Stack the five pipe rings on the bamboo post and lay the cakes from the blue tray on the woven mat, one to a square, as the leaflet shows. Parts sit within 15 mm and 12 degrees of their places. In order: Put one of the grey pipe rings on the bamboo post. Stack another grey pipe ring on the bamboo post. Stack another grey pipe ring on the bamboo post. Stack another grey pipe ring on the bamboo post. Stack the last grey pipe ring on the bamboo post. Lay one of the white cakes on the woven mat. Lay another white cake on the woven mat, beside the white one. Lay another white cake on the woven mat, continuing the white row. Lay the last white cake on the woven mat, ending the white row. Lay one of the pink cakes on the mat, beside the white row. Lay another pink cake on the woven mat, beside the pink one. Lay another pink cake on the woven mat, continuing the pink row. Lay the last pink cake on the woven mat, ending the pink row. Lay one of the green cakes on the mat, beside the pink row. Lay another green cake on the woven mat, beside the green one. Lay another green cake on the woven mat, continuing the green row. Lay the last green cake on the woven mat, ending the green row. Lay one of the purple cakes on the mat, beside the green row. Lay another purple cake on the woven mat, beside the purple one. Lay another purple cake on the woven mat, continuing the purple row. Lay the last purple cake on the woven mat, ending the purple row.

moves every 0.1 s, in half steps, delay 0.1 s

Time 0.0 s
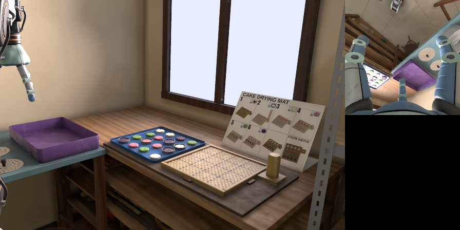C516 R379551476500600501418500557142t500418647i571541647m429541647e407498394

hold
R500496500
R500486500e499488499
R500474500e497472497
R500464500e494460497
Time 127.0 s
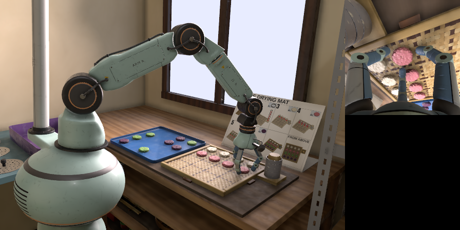C516 R572627518500600501401500511061t500462646i534520647m467519646e509507502

R472454549
R461464573
R451484586499500502500
R446496593
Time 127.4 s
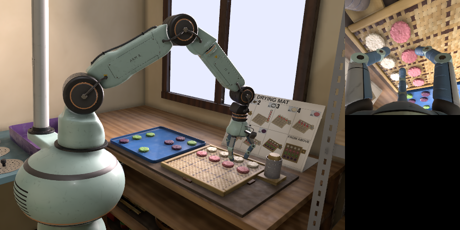C516 R565620530501600500401500511060t500462646i533519647m467519646e504501506

R446500593
R446500593
R446500593500500500500
R446498593
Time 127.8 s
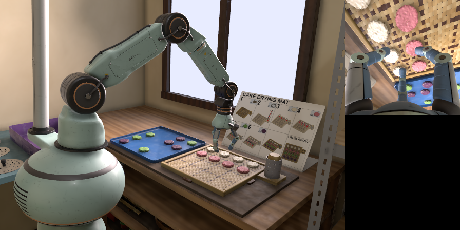C516 R553619550500600500401500511060t500462646i533519647m467519646e498500517

R446500593
R449500592
R448500593
R446504593
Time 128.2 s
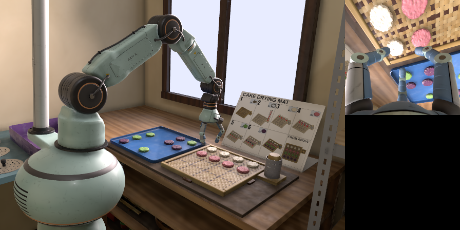C516 R540619574500600500401500511060t500462646i533519647m467519646e490501530

R446508593
R451516586
R458522574
R469522552
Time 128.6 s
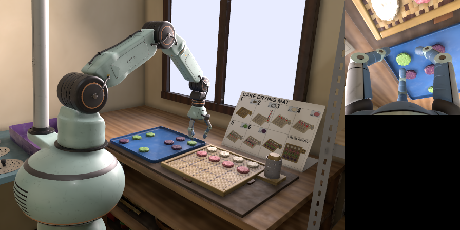C516 R530622591500600500401500511060t500462646i533519647m467519646e485506538

R481516531
R492510514
R499502504
hold
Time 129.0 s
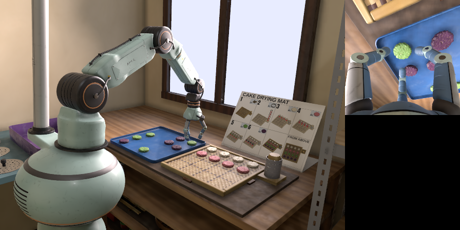C516 R527625597500600500401500511060t500462646i533519647m467519646e483510543

hold
R500522500
R502540501
R502536501
R500520500
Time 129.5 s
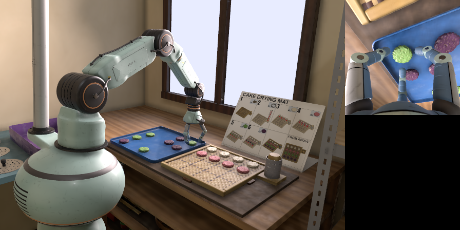C516 R527631597500600500401500511060t500462646i533519647m467519646e485514544

R498510499
hold
hold
Rt500505500i495497500m505497500
Rt500511500i489494500m510494500
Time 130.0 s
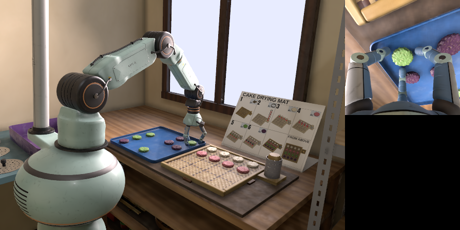C516 R527632597500600500401500511059t500463646i532519647m467519646e485515545

Rt500511500i489494500m510494500
Rt500511500i489494500m510494500
Rt500502499i496497498m503499499
Rt500505498i492494496m507496497
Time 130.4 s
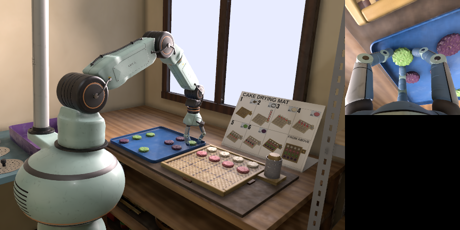C516 R527632597500600500401500511046t500469648i527516649m473516648e485515545

Rt500508496i488492494m511493495
Rt500509496
R500498500m511494496
R500484500t500509497
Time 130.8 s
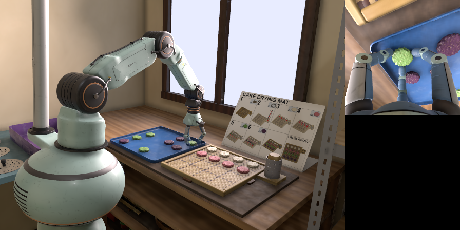C516 R527632597500600500401500511046t500469646i527516647m473515647e485515545

R500468500
R500456500
R500454500
R500470500
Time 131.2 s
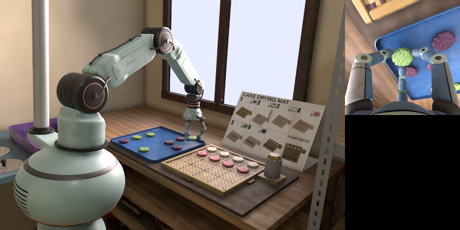C516 R527624597500600501401500511046t500469646i527516647m473515647e484511543

hold
hold
hold
R501498487500502500500
R498498471500506500500
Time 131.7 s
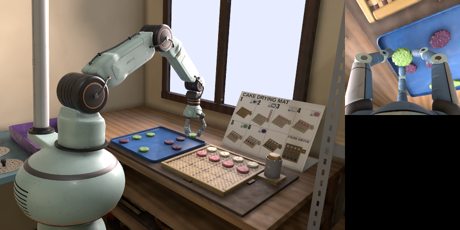C516 R527622597500600500401500511046t500469646i527516647m473515647e483509542

R495496447500512500500
R493496424500516500500
R492496406500518500500
R491496398499520502500
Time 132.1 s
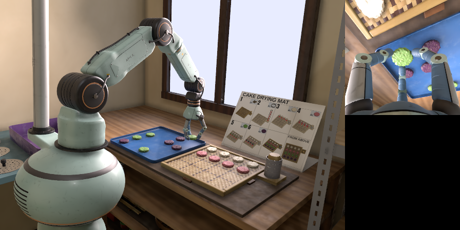C516 R526621586500600501402500519046t500469646i527516647m473515647e483502537

R491496398497522501500
R491498398498522499500
R491504398498520499500
R491510402497518501500
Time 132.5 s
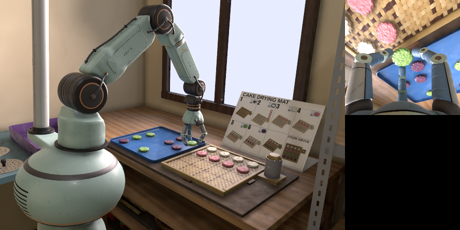C516 R524621563500600501406500535046t500469646i527516647m473515647e483491527

R492520422499512502500i489492496m511495496
R494530444500508500500
R497532471498504499500
R499528491
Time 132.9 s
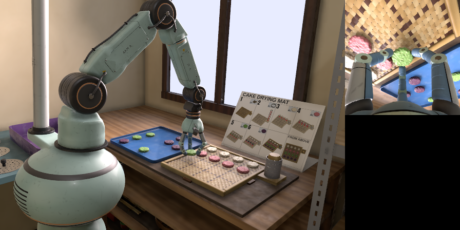C516 R522626545500600501410500544046t500469646i527515647m473515647e487490520

R500518500
R500510500t500507498i491494497m508496497
Rt500502499i497498499m503499499
Rt500499500i501501500m499501500
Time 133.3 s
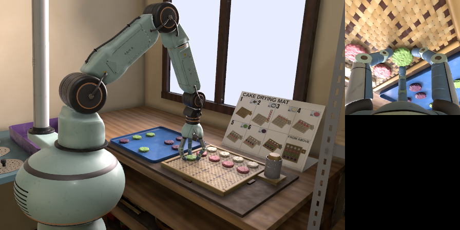C516 R522630545500600500410500544046t500469646i527515647m473515646e488491521

Rt500497500i503502500m497502500
Rt500495500i504502500m496502500
Rt500493500i506503499m494503500
Rt500496500i504502499m496502500
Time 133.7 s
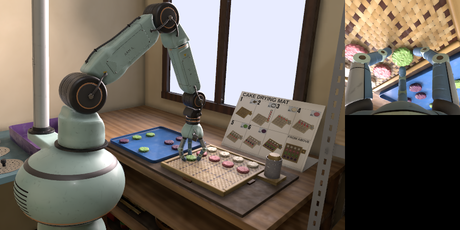C516 R522630545500600500410500544056t500463646i531518647m469517647e488491521

Rt500499500i502501500
hold
hold
R499484502500502500500
R494468504500504500500
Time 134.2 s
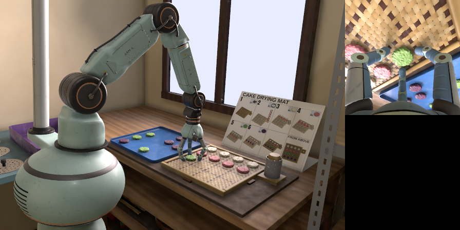C516 R522629545500600500411500545060t500462646i533519647m467519647e487491521

R471458514500506500500
R443458529500508500500
R420470544500510500500
R405486549499512502500
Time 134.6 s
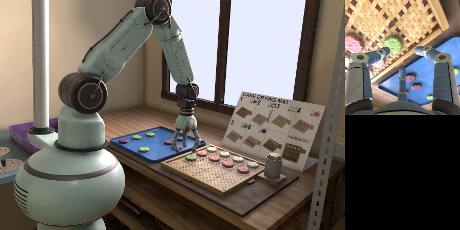C516 R511620551501600500413501550060t500462646i533519647m467519647e478483522

R400496551499514502500
R402500552499514502500
R402502552500514500500
R400506551502514501500
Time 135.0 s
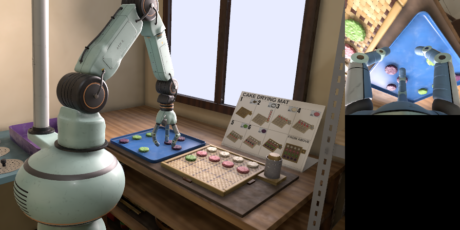C516 R489620562501600500419501559060t500462646i533519647m467519647e467481529

R405514549501512503500
R416520544499510502500
R442520533499508502500
R465518518
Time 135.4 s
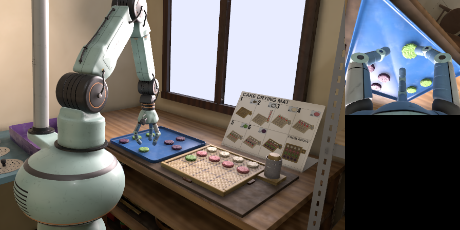C516 R471624572501600499424501565060t500462646i533519647m467519647e458483537

R484510507502502501500
R495504502
hold
hold
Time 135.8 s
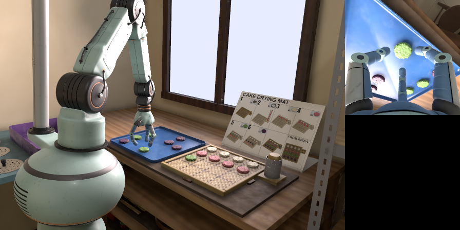C516 R469625573500600500425500566060t500462646i533519647m467519647e457484538

R501522498
R499540497
R498534499
R499520502
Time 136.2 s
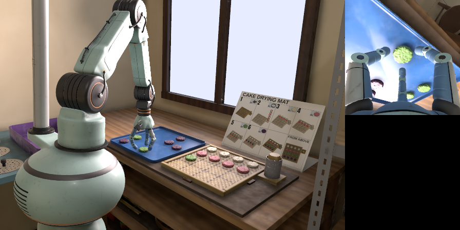C516 R469631572500600500425500566060t500462646i533519647m467519647e458487541

R500510500
hold
hold
Rt500505500i494497500m505497500
Rt500512500i489494500m511494500
